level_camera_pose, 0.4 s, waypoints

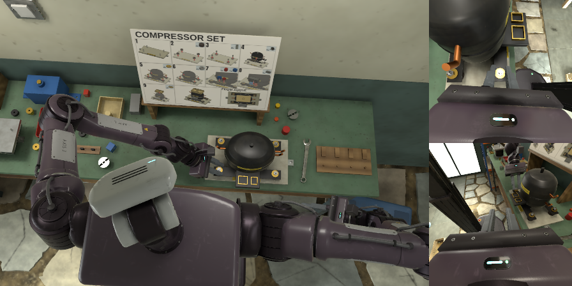R 275 1149 171, -89 40 23, 26 0 97, 24. L 18 1282 338, 64 76 -10, -15 0 -99, 21. Base. Camera 1339, 0 95 32, 100 0 0
R569787293411540523526500597024 L504821334564576490485500401021 B500500500

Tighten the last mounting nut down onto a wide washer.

L504820335565576498498499400021
